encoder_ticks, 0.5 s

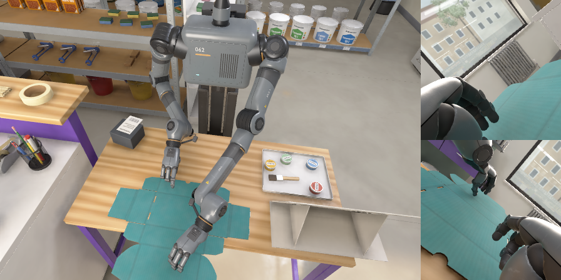R joints -26 21 -37 114 -43 -42 59, 422 -138 827, 30 -1 -95, 95 -2 30, 50, tips 18 18 108, 29 106 114, 6 64 106, -14 57 98. L joints 46 -4 -32 30 14 -5 12, 750 -45 831, 41 -23 -88, -77 44 -47, 30, tips 17 -23 124, 26 -70 125, 6 -70 124, -15 -70 121. Torso joints 731. Base. Camera 1028 69 1752, -68 -6 -73, -12 99 3
1755,2281,1630,3346,1556,1572,2716,50,18,18,108,29,106,114,6,64,106,-14,57,98,2568,2004,1684,2391,2203,1994,2180,30,17,-23,124,26,-70,125,6,-70,124,-15,-70,121,731,0,0,2048

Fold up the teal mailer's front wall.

1758,2274,1635,3320,1544,1591,2730,64,18,19,107,31,114,114,6,85,114,-16,75,108,2630,1978,1637,2263,2284,2063,2167,31,17,-22,124,26,-70,125,6,-70,124,-15,-70,121,731,0,0,2048
